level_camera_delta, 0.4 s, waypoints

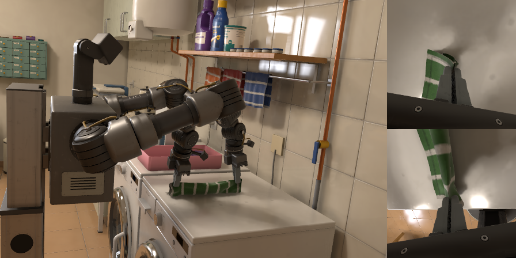R -27 462 1368, -9 94 32, 34 34 -88, 2. L 217 465 1478, 18 98 10, 37 3 -93, 3. Base. Camera 1375, 2 18 98, 100 -8 0

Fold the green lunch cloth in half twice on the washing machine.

R490469525498500499498 L492472520498500498497 B500500500
